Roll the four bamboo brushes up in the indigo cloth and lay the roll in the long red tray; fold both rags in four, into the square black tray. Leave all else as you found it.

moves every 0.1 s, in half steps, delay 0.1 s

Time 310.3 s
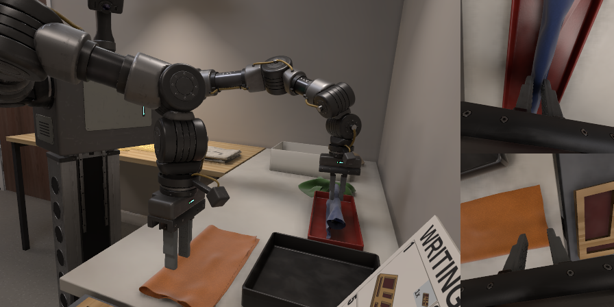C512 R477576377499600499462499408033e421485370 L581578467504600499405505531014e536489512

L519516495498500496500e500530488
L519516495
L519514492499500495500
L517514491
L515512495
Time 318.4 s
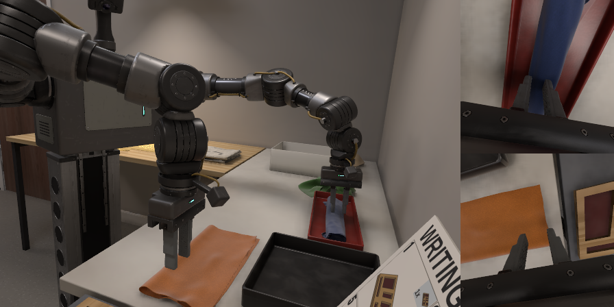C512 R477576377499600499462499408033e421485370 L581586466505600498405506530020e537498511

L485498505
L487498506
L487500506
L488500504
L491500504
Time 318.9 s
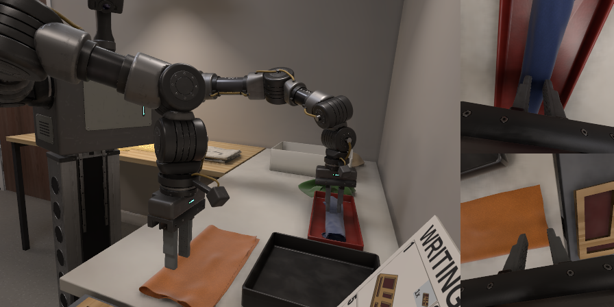C512 R477576377499600499462499408033e421485370 L578586468505600498405506530020e539496516

L493500503
L493500503
hold
hold
hold
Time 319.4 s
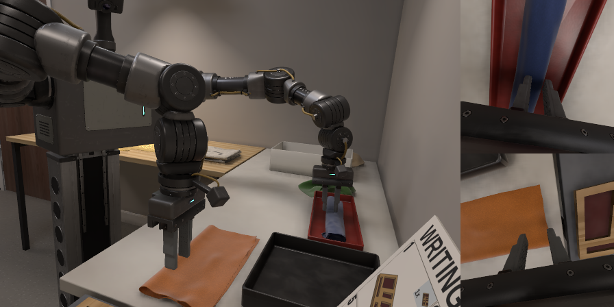C512 R477576377499600499462499408033e421485370 L577586468505600498405506530020e539496517

hold
hold
hold
hold
hold
hold
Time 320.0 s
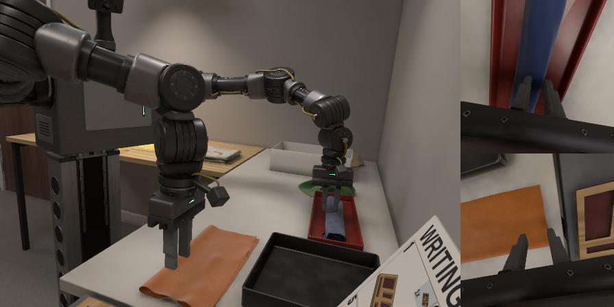C512 R477576377499600499462499408033e421485370 L577586468505600498405505530020e539496517

hold
hold
hold
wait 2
L499490509500498500504
L499480518
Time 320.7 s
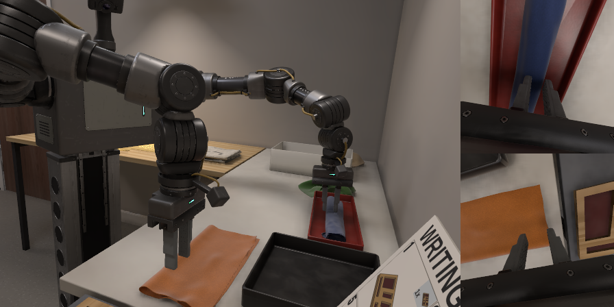C512 R477576377499600499462499408033e421485370 L576586468505600498405505530020e539496518

L499472525502498501500
L498470527501496503500
L499470529
L499470532499496502500
L497472536502494501500
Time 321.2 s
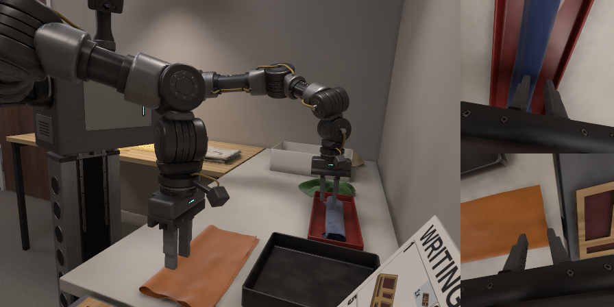C512 R477576377499600499462499408033e421485370 L576579475504600498404504528024e540491526

L498476538502494501505
L498476538501496503500
L497478540501496503503
L497480543501494503500
L496482545502494501500
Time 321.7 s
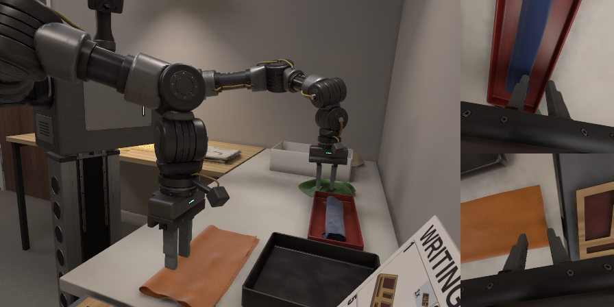C512 R477576377499600499462499408033e421485370 L576573485503600499403503523029e541487536

L495486546500494500500e499486544
L494488548499494502503e497484547
L491494553e497488552
L490498559502496501504
L488502570502494501500
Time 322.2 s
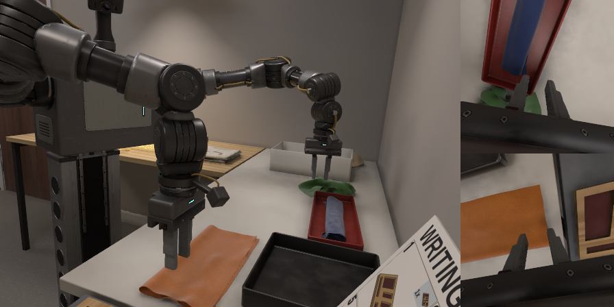C512 R477576377499600499462499408033e421485370 L574570498502600499402502519031e540484550

L486504578
L482504585501496503500
L481504589501496503503
L481504582
L484504570502498501500
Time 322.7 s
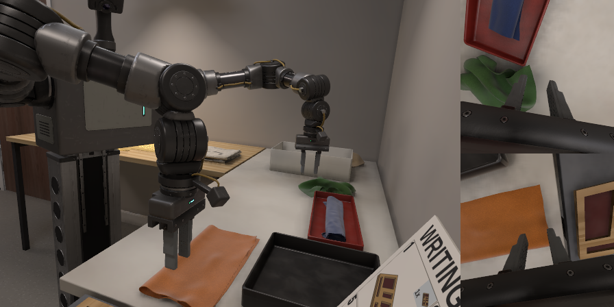C512 R477576377499600499462499408033e421485370 L570571520500600500401501514034e537487571

L486502555502496501500
L489502542
L493500524
L498500508
hold
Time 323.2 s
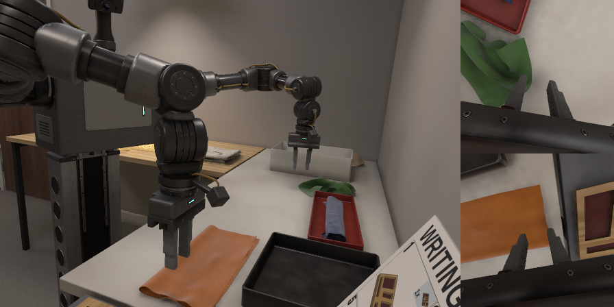C512 R477576377499600499462499408033e421485370 L567571531500600500401500513034e534489579

hold
hold
hold
R499514497
R497528493503500499500
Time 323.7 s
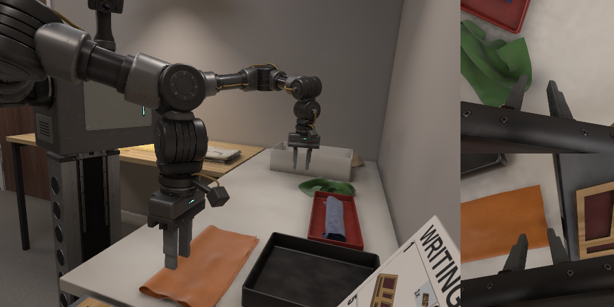C512 R477577377499600499462499408033e421486370 L567571531500600500401500513034e534489579

R496542491
R495550490504500498500
R496554491504500498500
R497554489505500499500
R499544490504498498500
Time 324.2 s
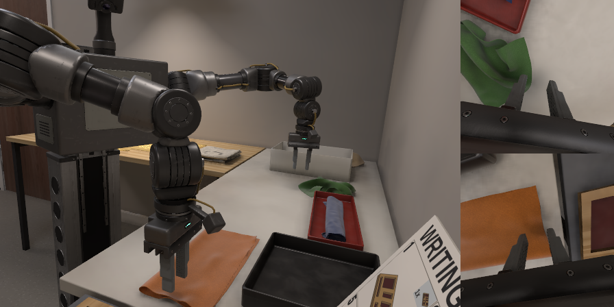C512 R476589374500600502462502408033e420496368 L567571531500600500401500513034e534489579

R499532495
R498516496501500498500
hold
hold
R500506500500500500495
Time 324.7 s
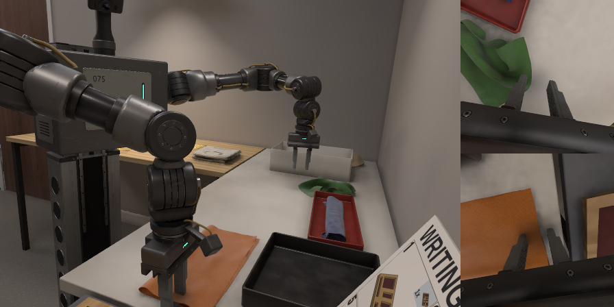C512 R476594373502600504463505407033e420498367 L567571531500600500401500513034e534489579

hold
R501504503502500501491
R500504504
R500504504503500499496
R501502505
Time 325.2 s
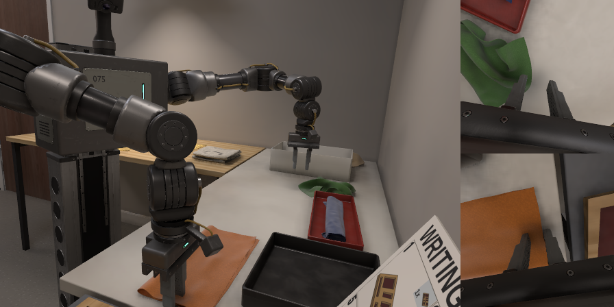C512 R476594374502600505463506407020e419498367 L567571531500600500401500513034e534489579

R501502505503500499495
R501502505503500499500
R501504505504500498495
R501502505505500499500
R501502505505500499497
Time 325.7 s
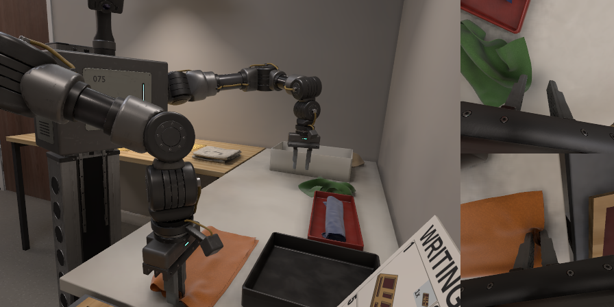C512 R477594375503600509463509408012e419499366 L567571531500600500401500513034e534489579

R502502504505500499500
R502502504505500499497
R502502504504500498500
R501504503501500498505
hold
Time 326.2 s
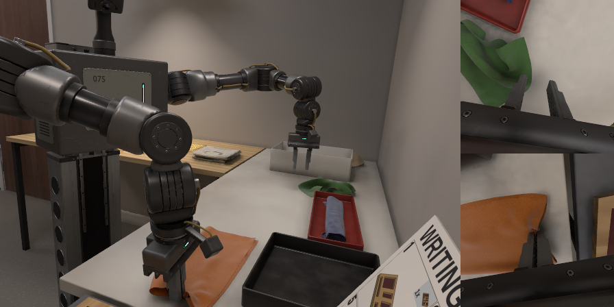C512 R477594376505599512463513408003e418500366 L567571531500600500401500513034e534489579

R500504500502500501495
R500502500502500501497
R499502502
hold
R497504501500500500503
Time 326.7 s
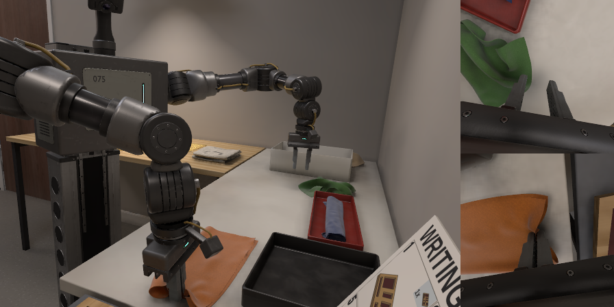C512 R477594376505599512463513408003e418500366 L567571531500600500401500513034e534489579

R500502500500500500495
R500502500
hold
hold
hold
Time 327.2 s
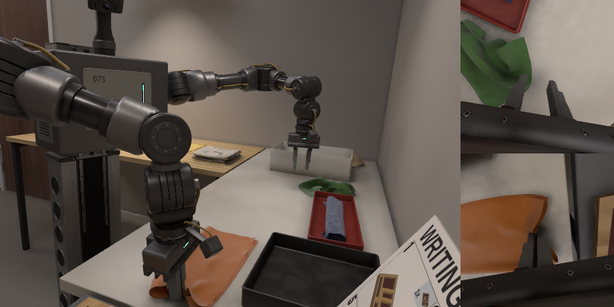C512 R477594376505599513463513408003e418500366 L567571531500600500401500513034e534489579

hold
R499496502497500501500
R500486504e504480505
R501476505496500500500e502474504
R503470507495500501500
R504468509495500501500
R505464510495500501500
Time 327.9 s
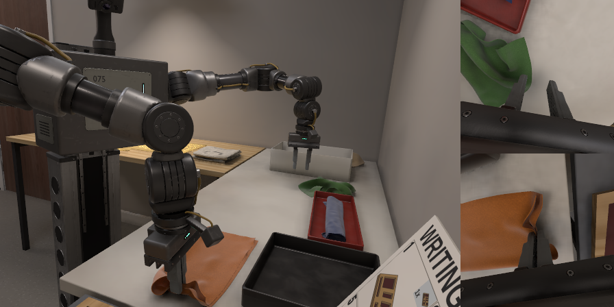C512 R478589377504600509463510408003e419494367 L567571531500600500401500513034e534489579

R506464513493500503500
R508460519493500503500
R508458526493500503500
R511458528492500502500
R512460531492500502500
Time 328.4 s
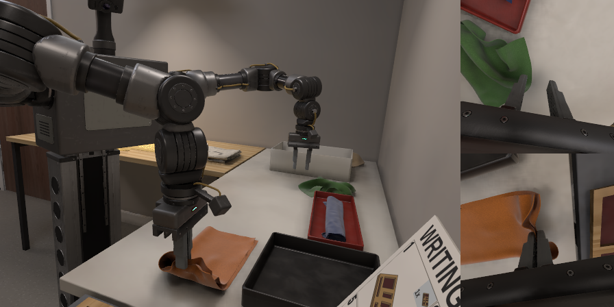C512 R480578382503600503462504407003e422487370 L567571531500600500401500513034e534489579

R513464533492500502500
R514468539492500502500
R516474540492500502500e526470534
R519474546493500500500e530462544 Le500494500
R519476549495500501500e532464547
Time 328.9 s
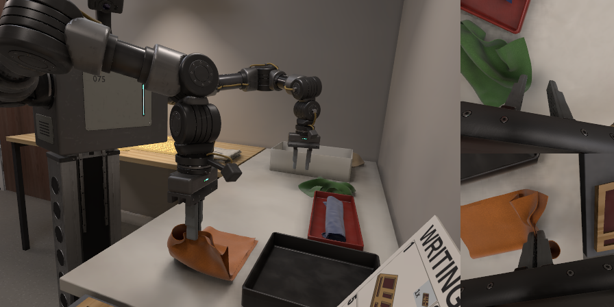C512 R484570391501600496462496407003e429479379 L567571531500600501401500513034e534489579

R521480550495500501500e535476547
R522488548493500500500
R522496548493500500500
R519504549492500502500
R518510551493500500500
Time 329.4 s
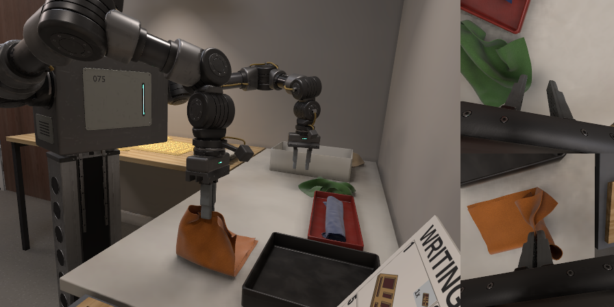C512 R489566404500599489462490408003e437476391 L567571531500600500401500513034e534488579

R519514549491500499500
R519516546493502500500
R519518546493502500500
R518522544491500499500
R517528541489500498500
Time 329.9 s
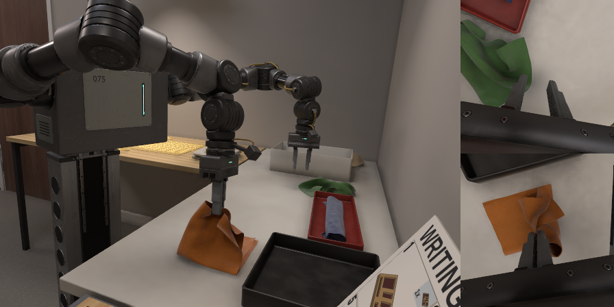C512 R494571417500598483461484409003e446480403 L567571531500600500401500513034e534488579

R516534540489500496500
R515536537490500494500e526520550
R513532529491500495500
R508526521493500496500
R504514512497500498500
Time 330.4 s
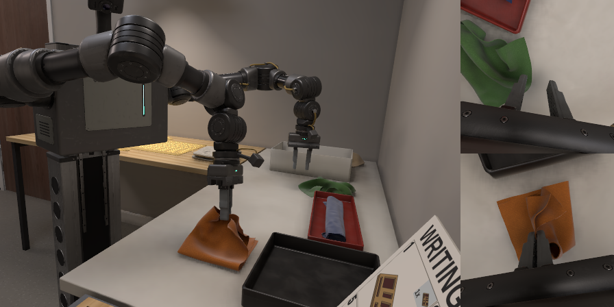C512 R498579426503596474461477411003e452486414 L567571531500600500401500513034e534488579

hold
hold
hold
hold
R500508504
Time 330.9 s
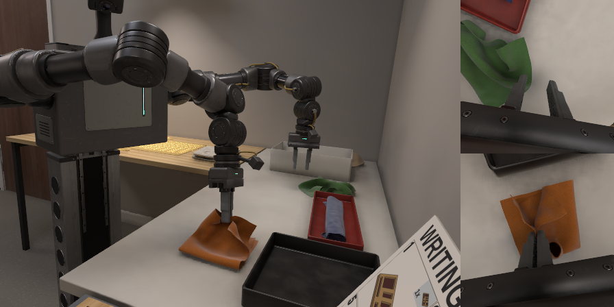C512 R499580427503596473460476411003e452486415 L567571531500600500401500513034e534488579

R500516507499500502514
R503524511499498502505
R504526512499498502506
R503526514
R503524514500498500493
